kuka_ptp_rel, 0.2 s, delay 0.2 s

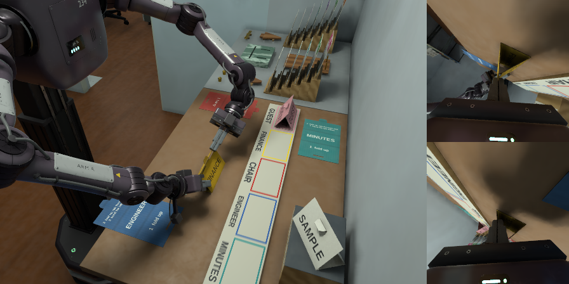R joints 68 47 -116 89 4 10 23, 531 -80 31, 38 73 -56, -83 1 -56, 1. L joints 64 32 -90 61 -49 47 46, 516 38 81, -20 -86 -46, 92 -1 -39, 1. Torso joints 779. Base. Camera 765 -692 783, -24 71 -66, 94 33 0

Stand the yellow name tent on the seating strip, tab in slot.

R: PTP_REL {A1 0.90, A2 -0.26, A3 0.24, A4 -0.25, A5 -2.12, A6 0.67, A7 1.56}
R: GRIP(0.0)
L: PTP_REL {A1 0.24, A2 -1.17, A3 -0.81, A4 -2.17, A5 -0.35, A6 2.00, A7 0.73}
L: GRIP(0.0)
SET_base({forward -0.1, left 0.0, turn_left 0.05})
